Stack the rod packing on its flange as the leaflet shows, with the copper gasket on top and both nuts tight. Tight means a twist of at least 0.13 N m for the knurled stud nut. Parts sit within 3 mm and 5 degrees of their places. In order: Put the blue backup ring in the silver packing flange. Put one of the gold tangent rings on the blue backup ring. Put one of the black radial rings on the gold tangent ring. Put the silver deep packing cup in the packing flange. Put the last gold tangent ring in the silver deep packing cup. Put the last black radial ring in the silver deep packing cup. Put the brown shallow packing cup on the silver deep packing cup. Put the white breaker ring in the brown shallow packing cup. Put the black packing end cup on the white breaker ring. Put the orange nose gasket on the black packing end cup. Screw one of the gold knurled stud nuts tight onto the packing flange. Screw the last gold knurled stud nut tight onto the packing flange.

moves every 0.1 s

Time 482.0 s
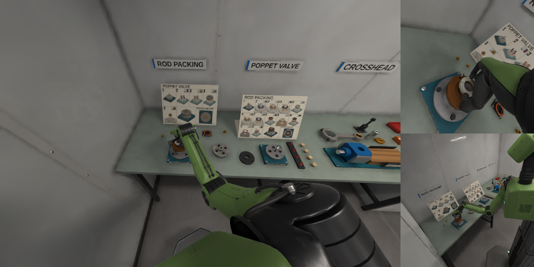C549 R467663374500600502452499588027t516519607i516577608m506545563r490544555e516628290 E474549

R500505499
R500506499
R500506500t500519493
R500506500
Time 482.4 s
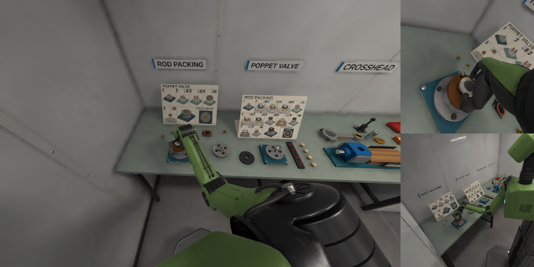C549 R467664374500600502452498588027t515519607i516577608m506545563r490544555e516628290 E474549

R500508500
R500510501
R499506501
R499503500
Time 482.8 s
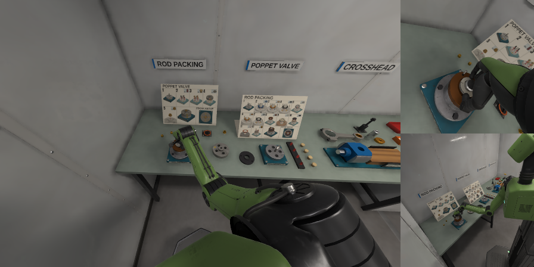C549 R467667374500600501452499588027t515519607i516577608m506545563r490544555e516628289 E474549

hold
hold
hold
Rt501514495i503484495
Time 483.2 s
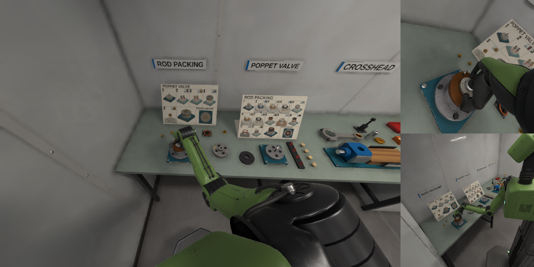C549 R467668374500600502452499588027t514519607i516577608m506545563r490544555e516628289 E474549

Rt500505499i501494499
Rt500499500i500501500
Rt499498501i499502501
Rt500497502i499504503
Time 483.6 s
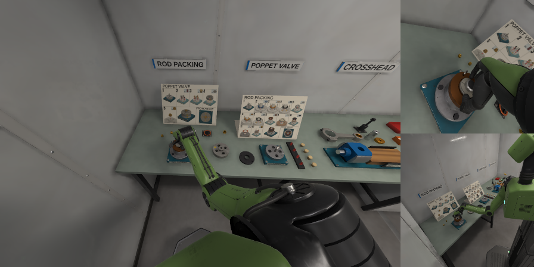C549 R467668374500600502452499588030t514517608i516579609m506545563r490544555e516628289 E474549

Rt499496504i499505505
hold
hold
R501502500499501500500i500503502
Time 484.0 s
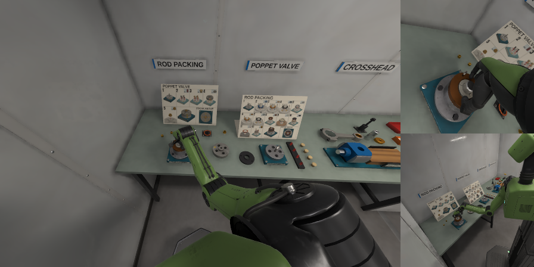C549 R467667374500600502452498588034t513514611i515581613m506545563r490544555e516628290 E474549

R501498501t500499501
R501492501t500498501i499503502
R503480501t500499500i499502501
R509471501498502499500t501499500i500499499m500499505r500498504
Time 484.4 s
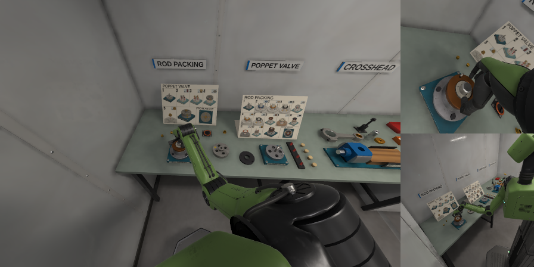C549 R468661374500600501453499588037t513513612i514584614m506545563r490544556e516628290 E474549

R528476502496509498500m500498507r500499505
R548489503494517498500t501499500m500498507r500499505
R561500501493523498500i500499499m500500506r500499505
R563502500493524498500m500501504r500499505
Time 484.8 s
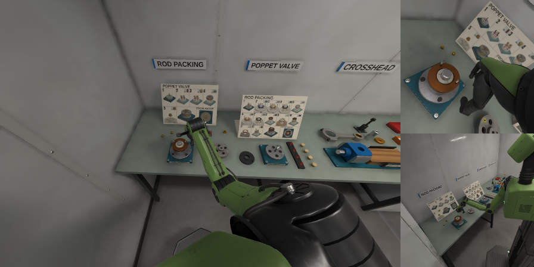C549 R487657374501600493476507597035t514512612i515582613m506543572r490541563e525629292 E474549

R564502497494525497500m500501503r500499504
R564500496496525497500
R563498495497525496500r500499501
R563497494498526496500
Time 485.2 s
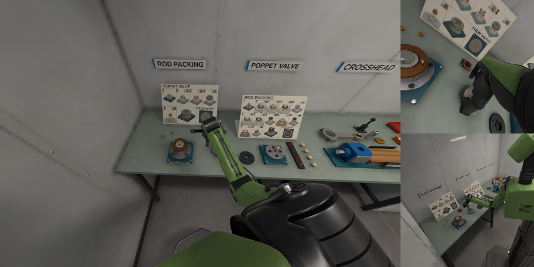C549 R510657373502599487507513599036t514512612i515582613m506543574r490541566e542629293 E474549

R563495494500526496500
R562493493501526496500
R559489492503526495500
R557486491504526495500
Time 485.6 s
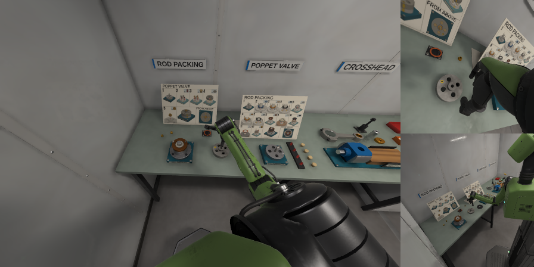C549 R538654370503599489548509587036t514512612i515582613m506543574r490540566e559626292 E474549

R556483491506525494500
R554481490507525494500
R552479489508524494500
R549477490509524493500
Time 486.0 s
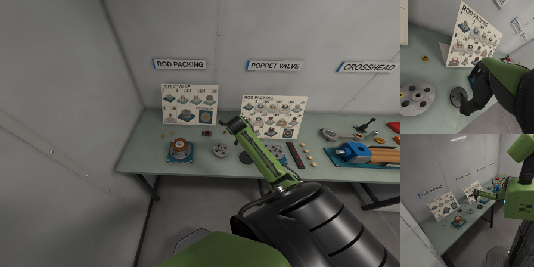C549 R557647367507600496572497569036t514512612i515582613m506543574r490540566e576620290 E474549

R542477491510521494500
R533480492509517495500
R523486493506512496500
R514492496504507497500
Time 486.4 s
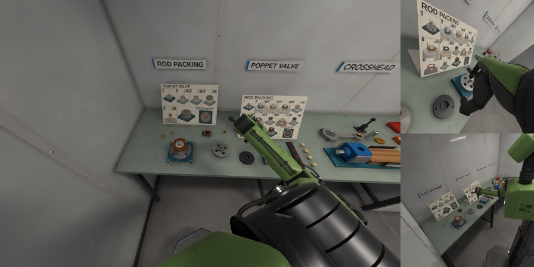C549 R572639364515599507587484547036t514512612i515582613m506543574r490540566e586613290 E474549

R506496498502503499500
hold
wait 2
Rt501499501i500502501m500500501
Rt501490506i500514503m499504512r500500506
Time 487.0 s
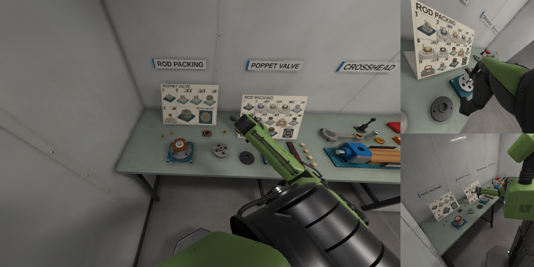C549 R573638364516598508588483545037t515511613i515583613m506543575r490540566e588612289 E474549

Rt502474507i502527501m498527535r498509528
Rt500461498i505539495m498565537r497547548
Rt500464489i506533491m499578519r496581533
Rt498479488m500555500r498574509
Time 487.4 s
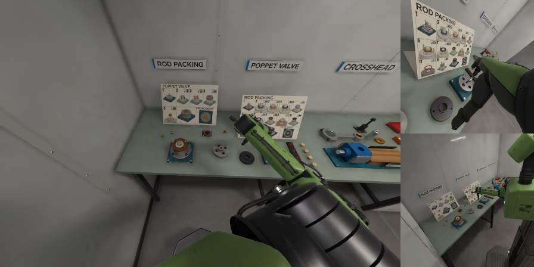C549 R573638364516598507588483545096t516468611i520626609m504614615r486601616e588612289 E474549

Rt499492493r502540492
Rt500497497m500510496r502515493
Ri500501500r501509495
R500502500
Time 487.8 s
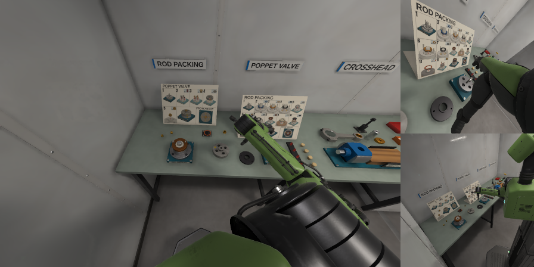C549 R573638364516598508588483545096t515464607i521630607m504630609r488629605e588612289 E474549

R500509500m500501499e500509500
R500518499e500517500
R500525499e500523499
R500527500e500524499
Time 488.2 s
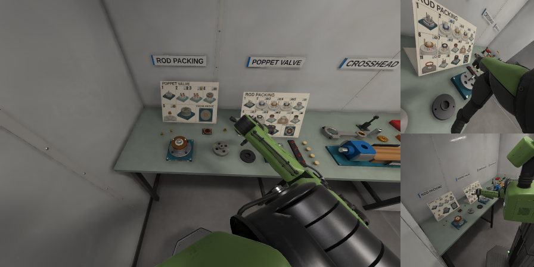C549 R574640364515599507588483545096t515464607i521630607m504631608r487631604e588611289 E474549

R500526500e500524499
R499522500e500523501
R499516500e500521503
Re500512503
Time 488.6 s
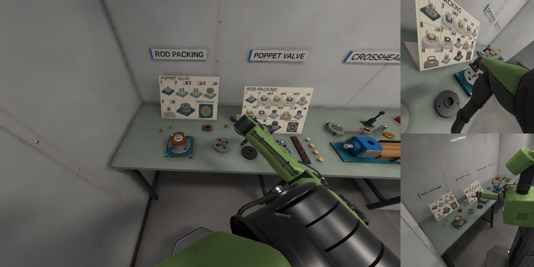C549 R573639364515599507588483545096t515464607i521630607m504631608r487631604e588612289 E474549

hold
hold
hold
hold
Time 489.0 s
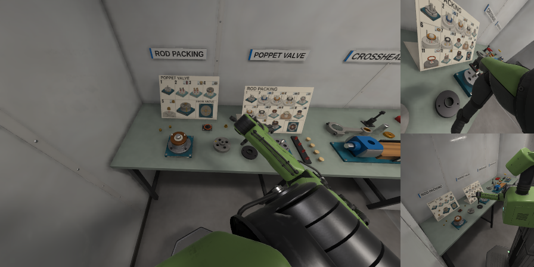C549 R573638364516598508588483545096t515464607i521630607m504631608r487631604e588612289 E474549

R501501501500502500500t500504503i500495504m500495504r500496504
R502505502500504501500t500511509i500488510m500487510r500488510
R502521502498510504500t500512509i500488510m500488510r500488510
R501538501497515507500t500509507i500488509m500488509r500488509
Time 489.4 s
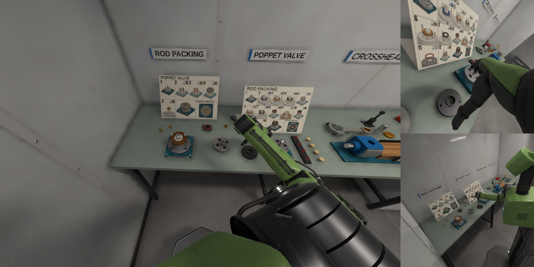C549 R574644365512599504592487537096t515474615i521619617m504619618r487620614e586613290 E474549

R499544500497514508500t500506504i500494504m500495504r500495504
R498539499497509506500t500504502i500495503m500495503r500495503
R499528498498504504500t499504502
R500518498t499502502i500497502m500497501
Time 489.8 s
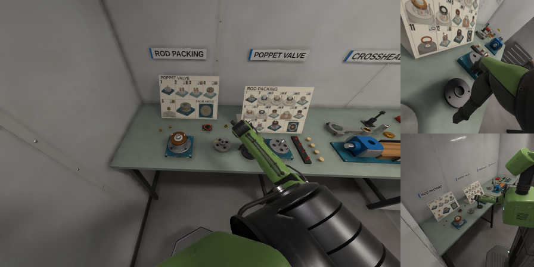C549 R574659364505600500596496526096t515480619i521613621m504613622r488614618e579619289 E474549

R500509499t500506501i500491503m500495501
Rt500498499i500499500m499500500
Rt500500499i500502499m500501500
hold
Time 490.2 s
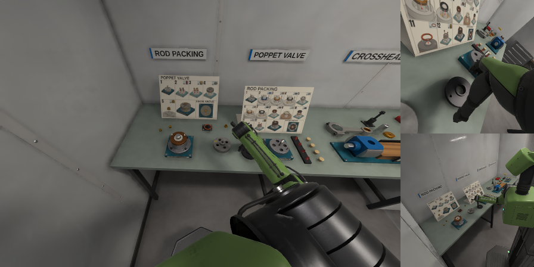C549 R574660364504600500596496526096t515481619i521610621m504611622r488613618e579619288 E474549

Rt500501501
hold
hold
R500499500
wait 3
R502505502500502500500
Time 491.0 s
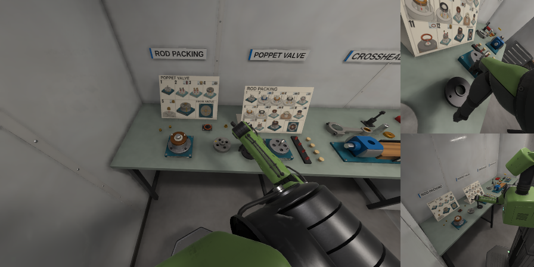C549 R574660364504600500596496526096t515482620i521611621m504612622r488613618e579619288 E474549

R505510503500503501500
R505516503500503501500
R504519503500501501500
R503519502500499502500
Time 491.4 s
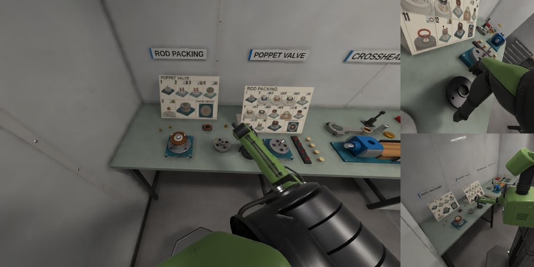C549 R576666365503600499597498523096t515482620i521611621m504612622r488613618e578620289 E474549

R501516501
R500512500500498501500
R500507500
R500503500
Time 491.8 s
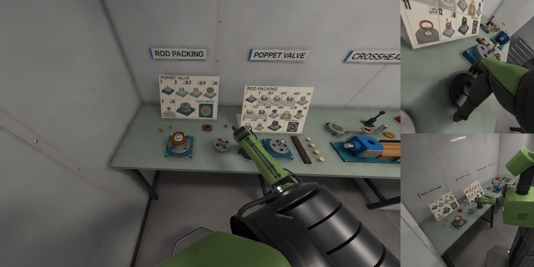C549 R576671365501600499597499525096t515482620i521611621m504612622r488613618e577621288 E474549

hold
hold
hold
R499500498t500506503i500495503m500495503r500495503
R499501497
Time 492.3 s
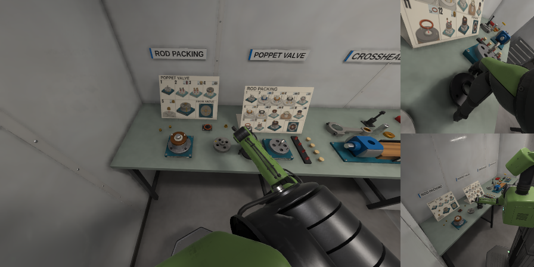C549 R576671365501600499597499525096t515484622i521610622m504609624r488611620e577621287 E474549

R499501497i500493503m500495502r500495503
Rt500505502i500494503m500494501r500495501
Rt500504501r500494501
Rt500504501m500495500r500495500
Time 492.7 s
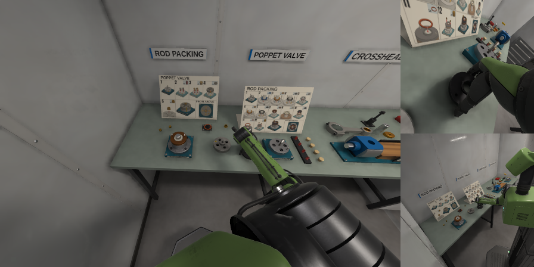C549 R576671365501600500597499525096t515490624i521604625m504604625r488605621e578621287 E474549

Ri500502499m500495500r500495500
Rt500507500m500495500r500495500
Rt500506500m500499500r500495500
Rt500501500i500499500m500499500r500497500
Rt500513503i500492503m500495501
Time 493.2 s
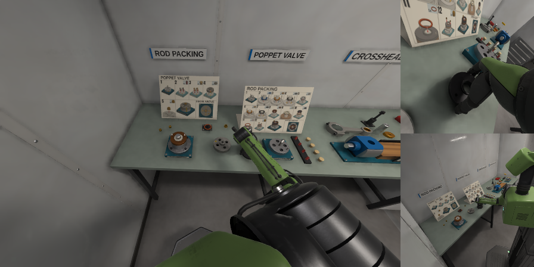C549 R576671364501600499597499525094t515494624i521604625m504602625r488597621e578621287 E474549

Rt500527503i500485504m500490501
Rt501538501i499480504m500487501
hold
Ri499479503m500486500r500494501
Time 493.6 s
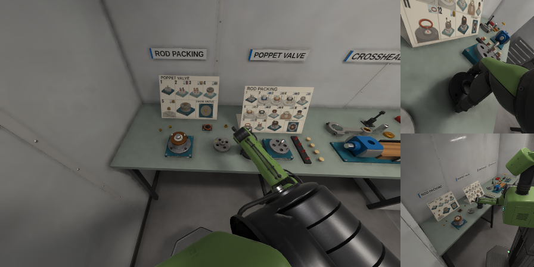C549 R576671365501600500597499525090t515497625i521602625m504601625r488597621e578621287 E474549

hold
Rr500495501
Rr500497500
hold
Rm500486500
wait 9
R500499500
R500496499500501499500
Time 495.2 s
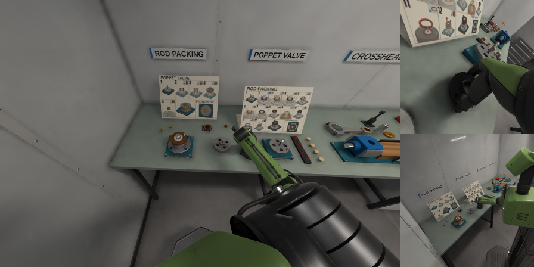C549 R575671365501600499597499525089t515497625i521601625m503601625r487596622e577621287 E474549

R500492500
R500487500501502499500
R500484500501502498500
R499484500500502499500
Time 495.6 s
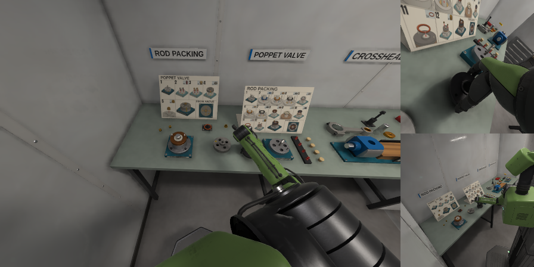C549 R576667364502600500597498523089t516497625i521601625m503601625r487596622e578620287 E474549

R499486500500502499500
R499489500
hold
hold
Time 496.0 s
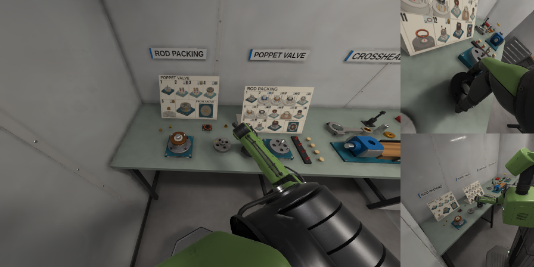C549 R576664364503600500598497521089t516497625i521601625m503601625r487596622e578619288 E474549

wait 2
R500497500
R500493500e500496501
R500485500e500488501
R499476499500500500500e500479501
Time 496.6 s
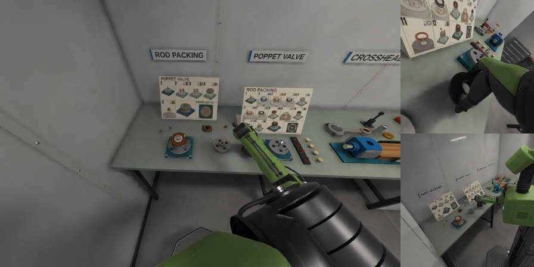C549 R576664364503600500598497521089t516497625i521601625m503601625r487596622e578620288 E474549

R499470499e501476501
R499468499e501475502
R500470499e501475501
R500475499e500477500
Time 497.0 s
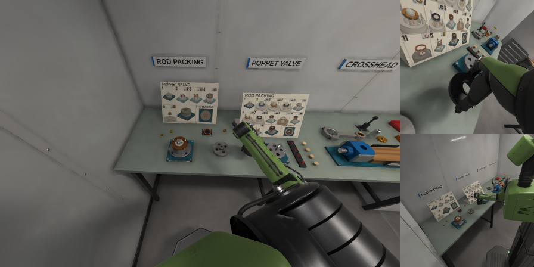C549 R576663364504600500598496521089t516496625i521601625m503601625r487596622e578620289 E474549

R500483499e499481499
hold
hold
hold
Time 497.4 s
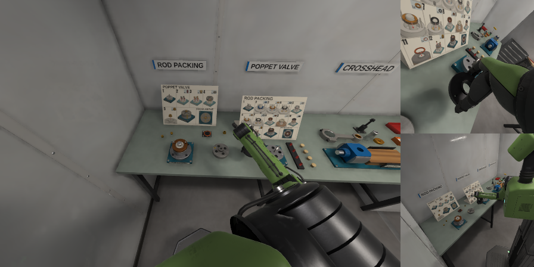C549 R576664364503600499598497521089t516496625i521601625m503601625r487596622e578619288 E474549

hold
hold
R502496500501498499500
R506495501503495498500
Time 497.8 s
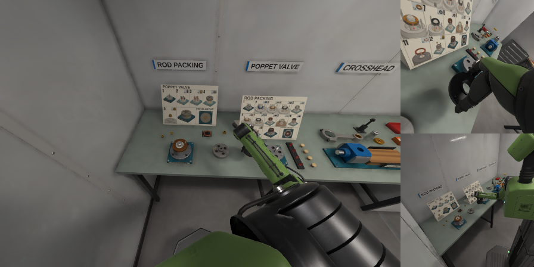C549 R577664364504600500597496523089t516496625i521601626m503601625r487596622e579619288 E474549

R512495500505490496500
R515495498506486495500
R513494497506483494500
R508493496505482495500
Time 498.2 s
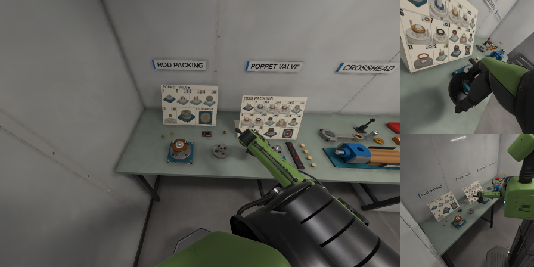C549 R582662365510599510590487542089t516496625i521601626m503600625r487596622e588615282 E474549

R503493496504482495500
R500494495503482496500
R496494493503482497500
R493495491502481498500
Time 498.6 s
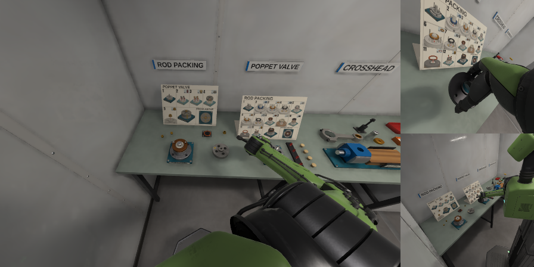C549 R582661363512598516578480560089t516496625i521601626m503600625r487596622e598608276 E474549

R489496489501481498500
R486497488500481499500
R482499487499481500500
R481500485498481500500
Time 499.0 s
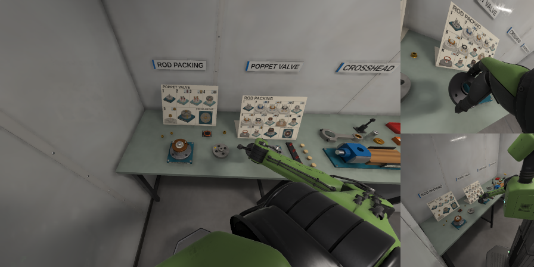C549 R576660358508598520555479581089t516496625i521601626m503600625r487596622e606600272 E474549

R479500481498481501500
R478500478497481502500
R476501474496482502500
R475502473495482503500
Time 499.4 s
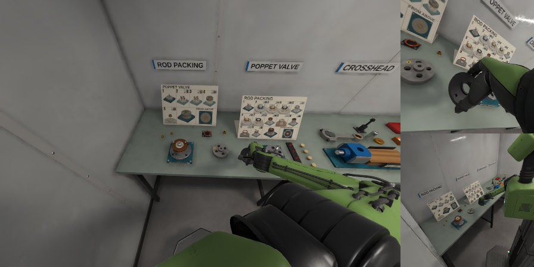C549 R567661349501599517533483593089t516496625i521601626m503600625r487596622e611590271 E474549

R477502473495484503500
R480501476495486503500
R486500482497490502500
R491499488498494501500
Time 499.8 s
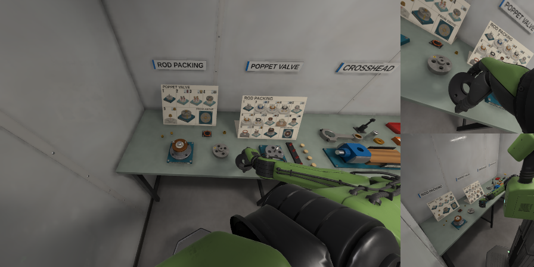C549 R559662341495599511516489598089t516496625i521601626m503600625r487596622e614584272 E474549

hold
R499498497
hold
hold
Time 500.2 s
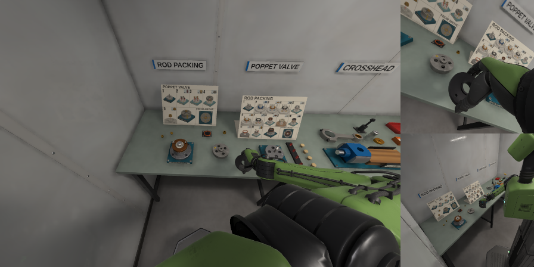C549 R559662340495599511515490598089t516496625i521601626m503600625r487596622e615583272 E474549

hold
hold
R499498499
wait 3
B503500502
B513500509
R498498500 B528500519
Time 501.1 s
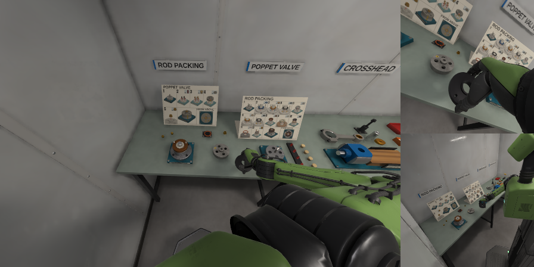C549 R558662340495599511515490598089t516496625i521601626m503600625r487596622e614583274 E474549

R496499503500499500500 B542501530
B553502538
B560502543
B564502543
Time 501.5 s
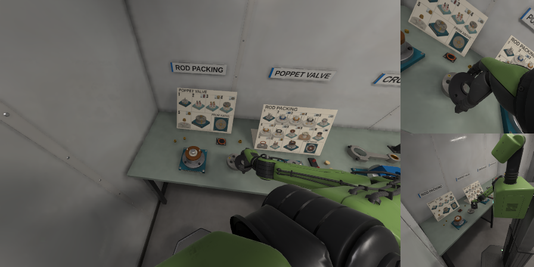C549 R558662340495599511514490598089t516496625i521601626m503600625r487596622e614583271 E474549

B562502543
B558502541
B549502535
B538501526
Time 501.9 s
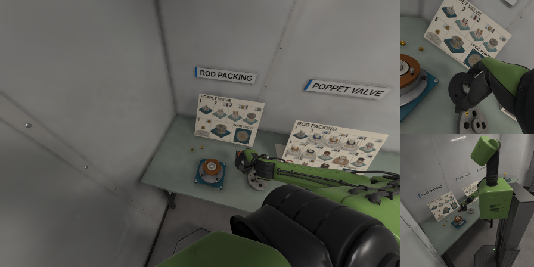C549 R558662339495599510514490599089t516496625i521601626m503600625r487596622e615583271 E474549

B524501515
R502496495
hold
hold
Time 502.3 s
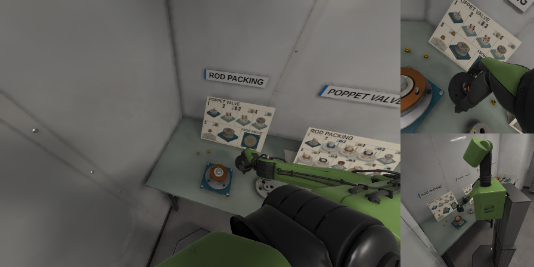C549 R559662339495599510514491599089t516496625i521601626m503600625r487596622e615582272 E474549

hold
R498499502
hold
hold
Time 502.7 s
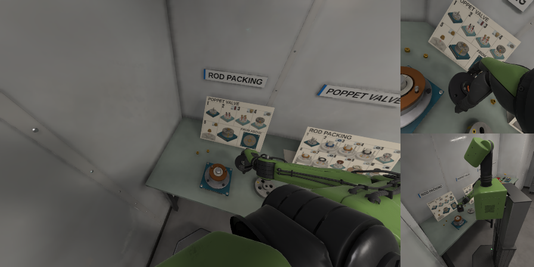C549 R559662339495599510514490599089t516496625i521601626m503600625r487596622e615583272 E474549

hold
hold
hold
R499498500
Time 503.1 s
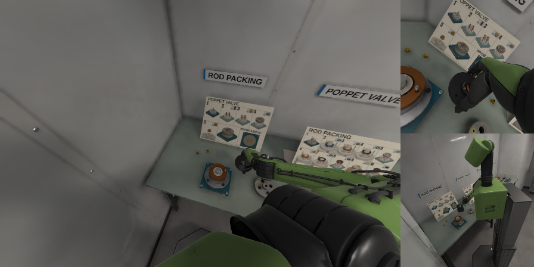C549 R558662340495599511514490598089t516496625i521601626m503600625r487596622e615583272 E474549

hold
R499497500500498500500
R498496501500496500500
R496494504500494500500
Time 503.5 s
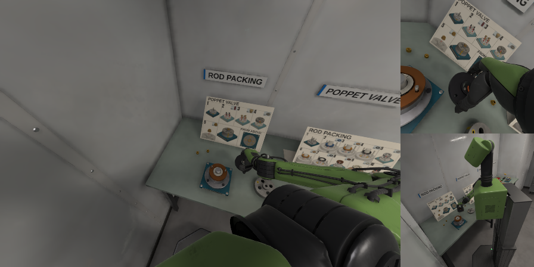C549 R558661340495599510512490599089t516496625i521601626m503600625r487596622e615581274 E474549

R494493506501492500500
R493493507500490500500
R492492507500487500500
R489490509500484500500e497473526
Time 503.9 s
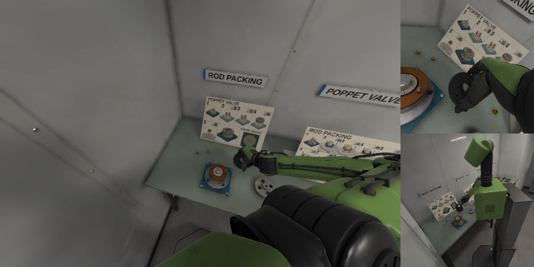C549 R556659342493599509498490600089t516496625i521601626m503600625r487596622e615573281 E474549

R484488511500480499500e494469532
R479487512499475499500e490466537
R475486512499470499500e486466536
R474485509500467499500e484468533
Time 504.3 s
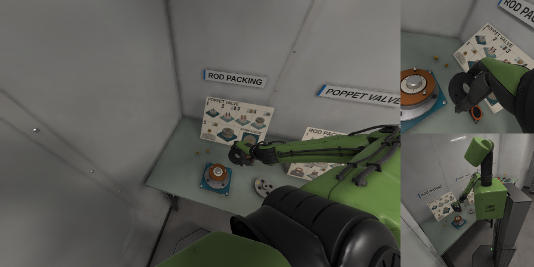C549 R548655347491599506464491593089t516496625i521601626m503600625r487596622e611560294 E474549

R474484504500466499500e483471530
R474482500500465500500e482472528
R475481496500463500500e479472527
R476480492500462499500e477472526
